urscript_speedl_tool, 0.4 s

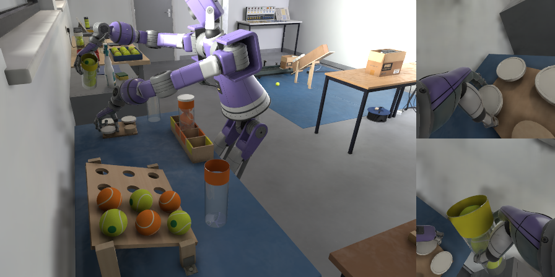R -605 377 1460, 8 99 -13, -84 0 -54, 67, tips 15 6 124, 23 88 125, 6 88 126, -10 43 56. L -499 632 1308, 0 100 0, 99 0 -14, 74, tips 15 -2 125, 24 -91 125, 6 -91 125, -10 -40 63. Base. Camera 668, 0 46 89, 100 0 0

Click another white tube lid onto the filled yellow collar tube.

speedl(in_tool([0.083, -0.032, 0.037, -0.10, 0.21, 0.20]), a=5) # right
rq_move(116) # right
set_thumb([0.000, -0.003, 0.000]) # right
set_index([0.000, 0.002, 0.002]) # right
set_middle([0.003, 0.001, 0.000]) # right
set_ring([0.000, 0.000, 0.000]) # right
speedl(in_tool([-0.009, 0.020, -0.102, 0.00, 0.00, -0.03]), a=5) # left
rq_move(98) # left
set_thumb([0.000, 0.000, 0.000]) # left
set_index([0.000, 0.003, 0.000]) # left
set_middle([0.000, 0.003, -0.002]) # left
set_ring([0.000, 0.000, -0.008]) # left
set_base([0.000, 0.000, 0.000])
